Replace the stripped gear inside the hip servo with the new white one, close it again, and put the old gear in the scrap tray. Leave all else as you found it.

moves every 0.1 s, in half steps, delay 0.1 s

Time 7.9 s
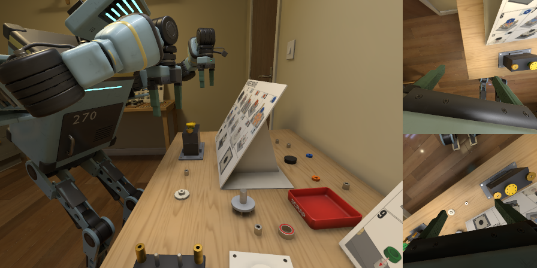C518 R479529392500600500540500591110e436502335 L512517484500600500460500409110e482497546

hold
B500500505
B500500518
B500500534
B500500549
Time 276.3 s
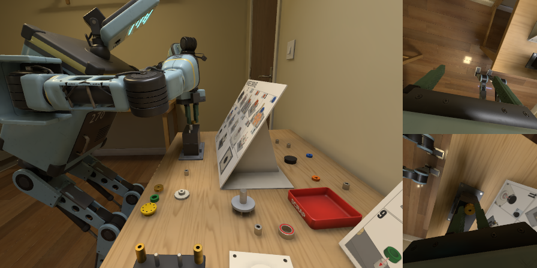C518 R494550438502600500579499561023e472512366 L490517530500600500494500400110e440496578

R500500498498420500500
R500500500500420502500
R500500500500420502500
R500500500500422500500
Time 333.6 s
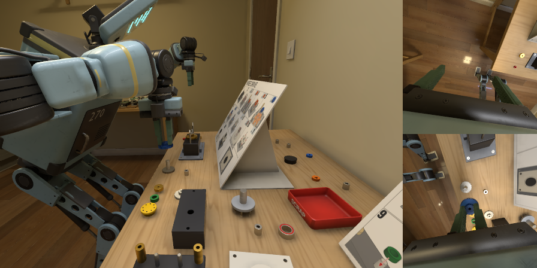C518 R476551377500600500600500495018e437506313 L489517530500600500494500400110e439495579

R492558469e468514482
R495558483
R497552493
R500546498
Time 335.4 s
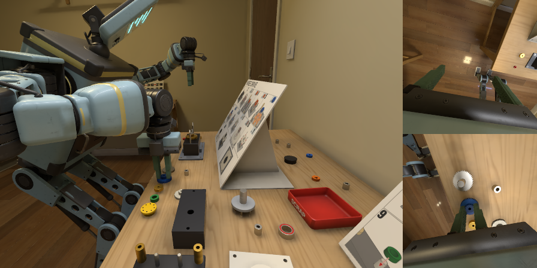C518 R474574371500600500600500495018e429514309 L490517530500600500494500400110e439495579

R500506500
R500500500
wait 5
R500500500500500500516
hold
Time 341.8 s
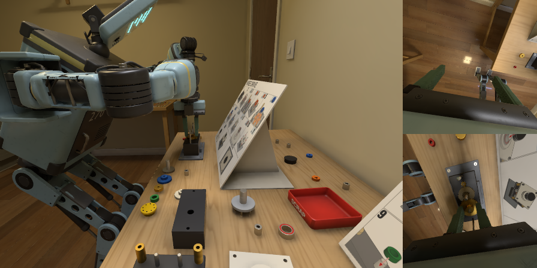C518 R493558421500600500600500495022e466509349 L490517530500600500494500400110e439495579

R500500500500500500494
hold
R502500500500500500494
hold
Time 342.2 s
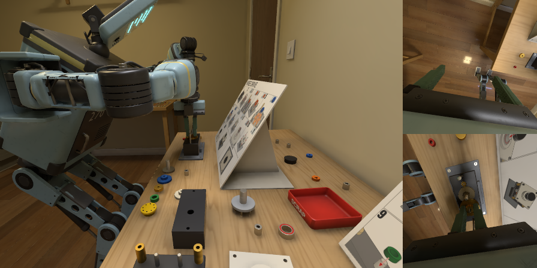C518 R493558421500600500600500495017e466509349 L489517530500600500494500400110e439495579

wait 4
R500498500
R500496500
R500492500
R500490500
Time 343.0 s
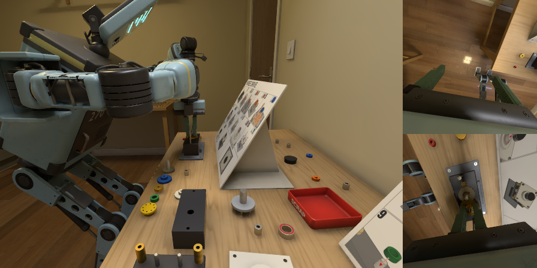C518 R493558421500600500600500495016e466509349 L490517530500600500494500400110e439495579

R500488500
R500488500
R500488500
R500488500
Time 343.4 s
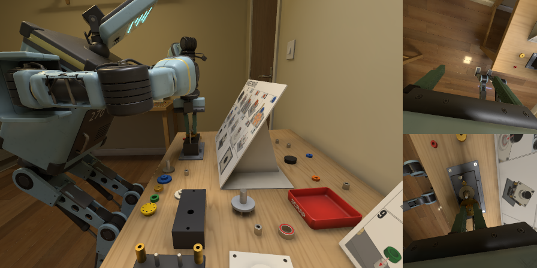C518 R493556421500600500600500495016e466508349 L490517530500600500494500400110e439495579

R500488502
R500488502
R500488500
R502488498
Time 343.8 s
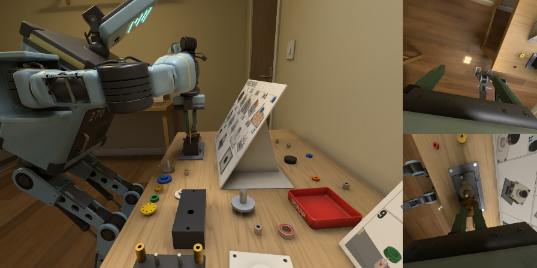C518 R493553421500600500600500495016e466507349 L490517530500600500494500400110e439495579

R502488498
R502488500
R500488500
R498490500
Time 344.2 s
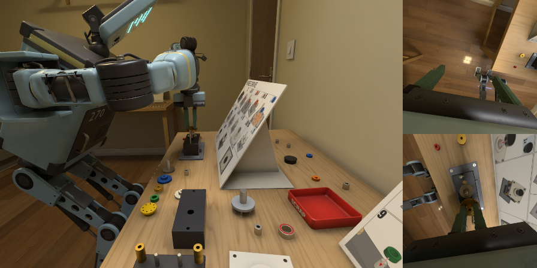C518 R493551421500600500600500495016e466505349 L490517530500600500494500400110e439495579

R498492500
hold
hold
hold
R500488500
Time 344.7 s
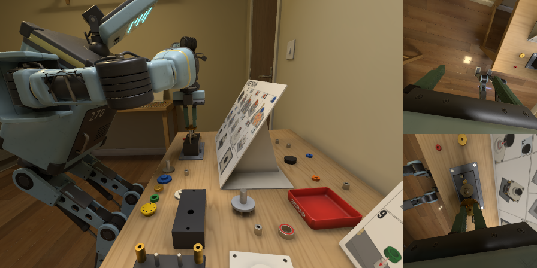C518 R493549421500600500600500495016e466505349 L490517530500600500494500400110e439495579

R501476494
R498472480
R497476464
R499482449
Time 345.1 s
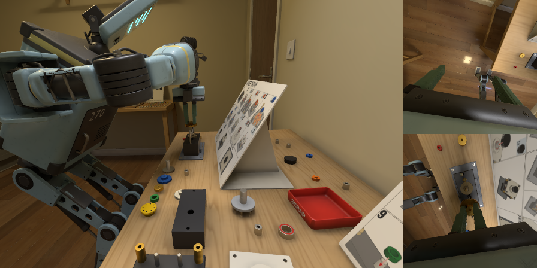C518 R493545419500600500600500495016e466503348 L490517530500600500494500400110e439495579

R501488439
R501494431e467494445
R500498427
R502504422
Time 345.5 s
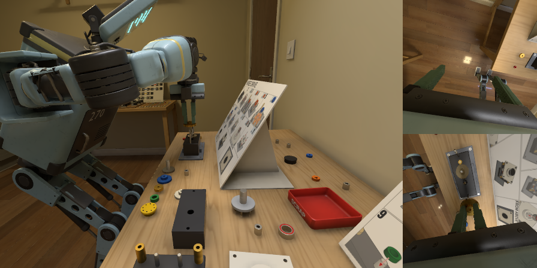C518 R493543407500600500600500495016e460502338 L490517530500600500494500400110e439495579

R501512418
R502516416
R502520416
R503530420
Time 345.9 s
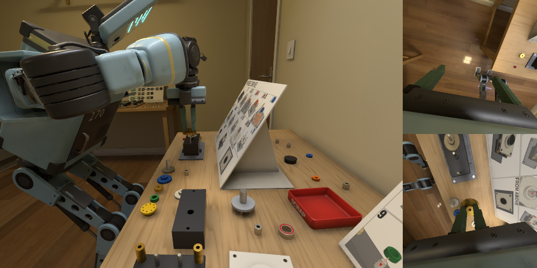C518 R494545389500600500600500495016e451504326 L490517530500600500494500400110e439495579

R506538426
R506548438
R505554450
R502560465
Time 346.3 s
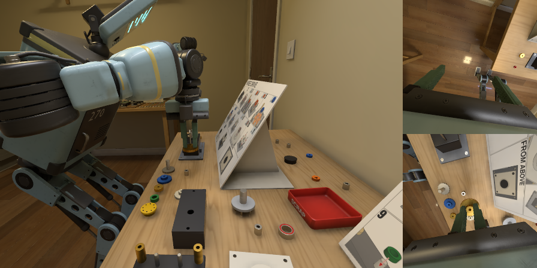C518 R495553373500600500600500495016e442508317 L490517530500600500494500400110e439495579

R500560480e484516489
R499554492
R499546496
R500538498
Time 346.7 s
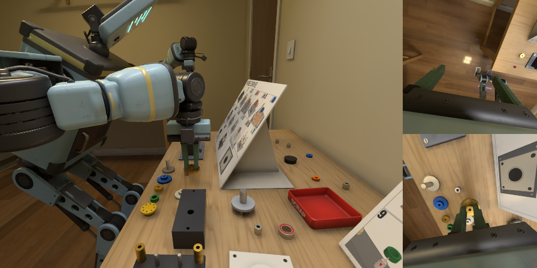C518 R495565368500600500600500495016e439512315 L490517530500600500494500400110e439495579

R500528500
R500514500
R500504500
hold
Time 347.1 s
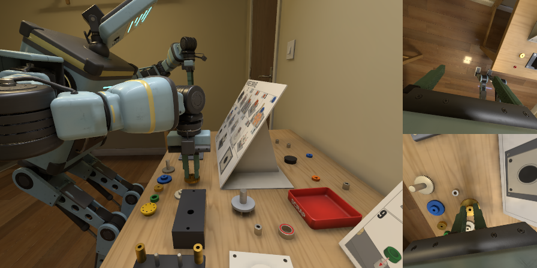C518 R495572368500600500600500495016e439515315 L490517530500600500494500400110e439495579

hold
R500500500
R500502500
R500504500
R500506500
R500508502
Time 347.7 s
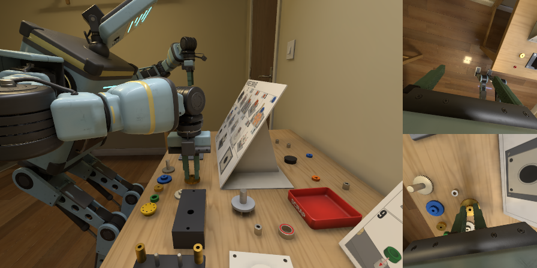C518 R495573367500600500600500495016e439515315 L490517530500600500494500400110e439495579

R500508502
R500508500
R500506498
R500506500
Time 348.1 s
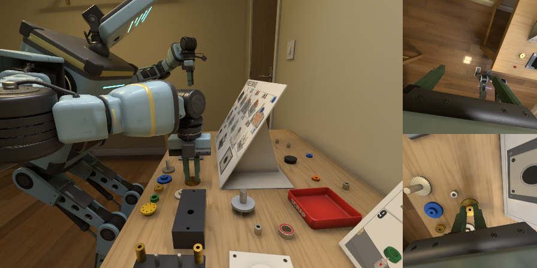C518 R495574368500600500600500495016e439515315 L489517530500600500494500400110e439495579

R500500500
hold
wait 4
R500500500500500500516
hold
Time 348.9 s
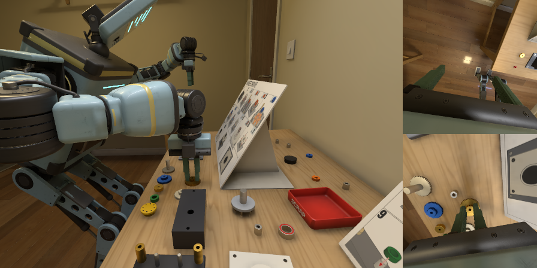C518 R495574368500600500600500495016e439516315 L490517530500600500494500400110e439495579

hold
hold
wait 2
R498488500
R500476500
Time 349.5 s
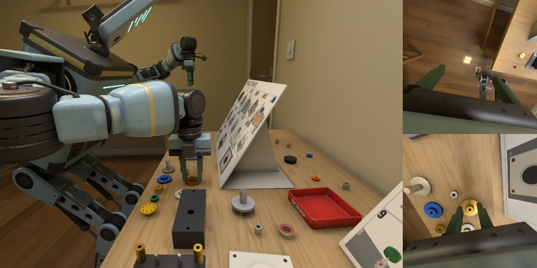C518 R495574368500600500600500495032e439516315 L490517530500600500494500400110e439495579

R502464500
R504458499
R502450500
R500444502
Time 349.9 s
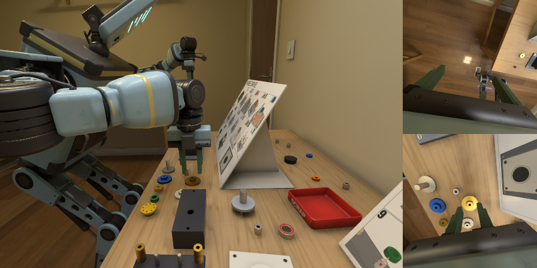C518 R495567368500600500600500495032e439513315 L490517530500600500494500400110e439495579

R498436511
R496434523
R496444545
R496458566
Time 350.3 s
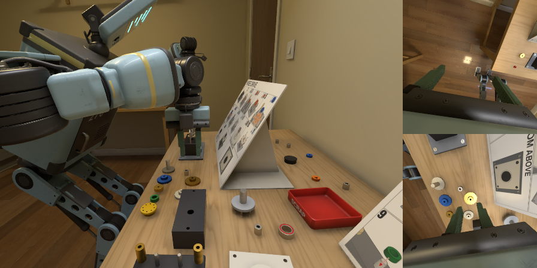C518 R495554370500600500600500495032e441508316 L489517530500600500494500400110e439495579

R495472580e544482538
R492482587e547484544
R492486589e548490550
R494488587e547492552
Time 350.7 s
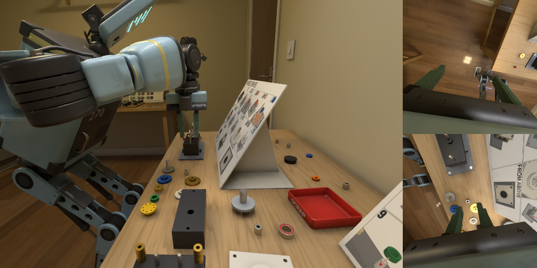C518 R494547386500600500600500495032e450505324 L490517530500600500494500400110e439495579

R498486586
R500492586
R502498585
R502504583
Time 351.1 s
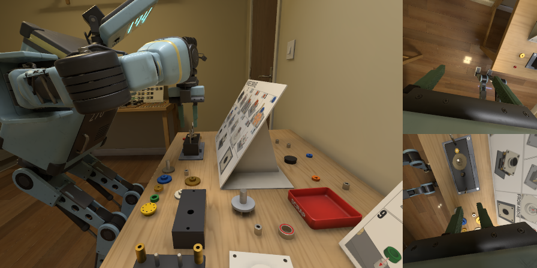C518 R493544405500600500600500495032e460503337 L490517530500600500494500400110e439495579

R503506579
R506506574
R506516562
R505528546
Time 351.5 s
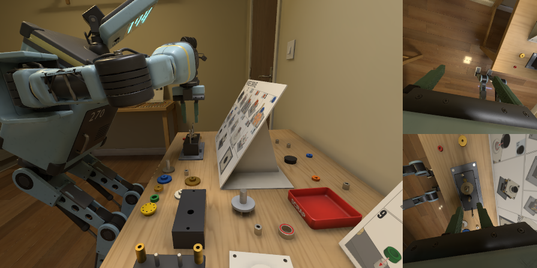C518 R493545423500600500600500495032e467503351 L490517530500600500494500400110e439495579

R503536524
R500540508
R500536500
R500530498
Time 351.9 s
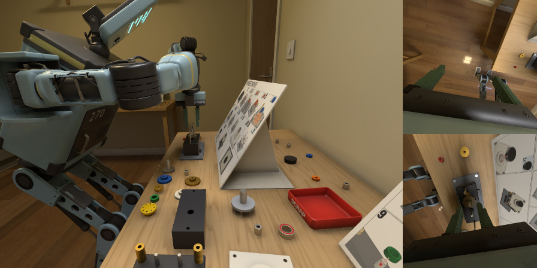C518 R494552429500600500600500495032e469507357 L490517530500600500494500400110e439495579

R500516498
R500506500
hold
hold
hold
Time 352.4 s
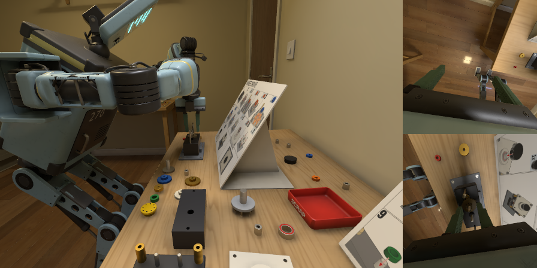C518 R494556429500600500600500495032e469509356 L490517530500600500494500400110e439495579

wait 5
R500502500
R500506500
R498508500
R498508498
R498508498
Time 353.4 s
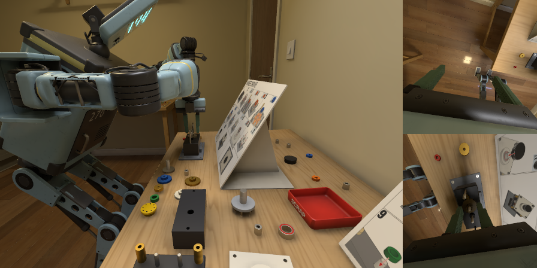C518 R493558429500600500600500495032e469510356 L490517530500600500494500400110e439495579

R500510500
R500510500
R500508500
R500506498
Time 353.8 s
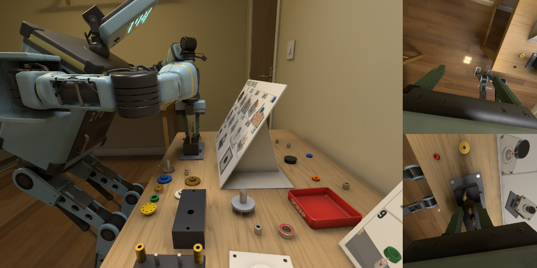C518 R493560429500600500600500495032e469511356 L490517530500600500494500400110e439495579

R500504498
hold
hold
hold
R500500500500500500494
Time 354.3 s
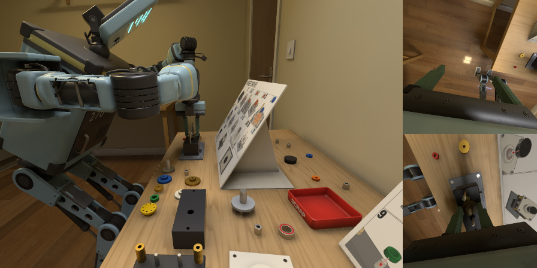C518 R493560429500600500600500495032e468511356 L490517530500600500494500400110e439495579

hold
R500500500500500500494
hold
R500500500500500500494
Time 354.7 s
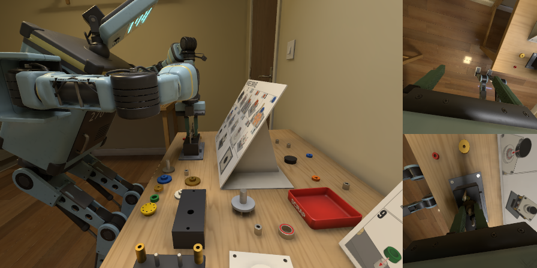C518 R493560428500600500600500495020e468511356 L490517530500600500494500400110e439495579

hold
R500500500500500500495
hold
R500500500500500500495
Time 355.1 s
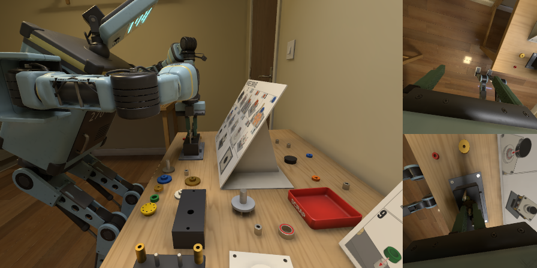C518 R493560428500600500600500495014e468511356 L490517530500600500494500400110e439495579

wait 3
R500498500
R500496500
R500492500
R500490500
R500490500
